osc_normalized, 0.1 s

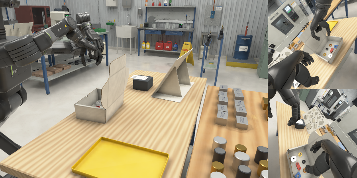R 476 3 263, 0 0 -100, 92 39 0, 50, tips 15 14 125, 24 79 126, 6 80 125, -10 40 66, -21 40 59. L 451 187 282, 0 0 -100, -75 66 0, 50, tips 14 -14 124, 21 -79 125, 4 -79 125, -12 -80 121, -27 -82 109. Base. Camera 741 -1082 538, -3 93 -36, 100 3 1

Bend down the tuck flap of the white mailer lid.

[0.000, 0.004, 0.000, 0.000, 0.000, 0.000, -0.04, 0.000, 0.000, 0.000, 0.000, 0.000, 0.000, 0.000, 0.000, 0.000, 0.000, 0.000, 0.000, 0.000, 0.000, 0.000, 0.000, 0.004, -0.001, 0.000, 0.000, 0.000, -0.05, 0.000, 0.000, 0.000, 0.000, 0.000, 0.000, 0.000, 0.000, 0.000, 0.000, 0.000, 0.000, 0.000, 0.000, 0.000, 0.005, 0.100, -0.078]
